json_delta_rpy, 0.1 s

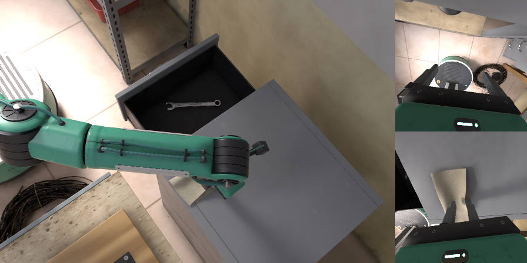R 485 -854 207, -1 9 -100, 1 -100 -9, 26. L 500 -27 385, 0 0 -100, 0 -100 0, 110. Camera 307 -957 1035, 25 25 -94, 80 -60 6

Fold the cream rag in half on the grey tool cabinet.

{"right": {"position": {"x": 0.0, "y": -0.4, "z": 7.3}, "rotation": {"roll": -0.2, "pitch": 0.2, "yaw": 1.5}}}
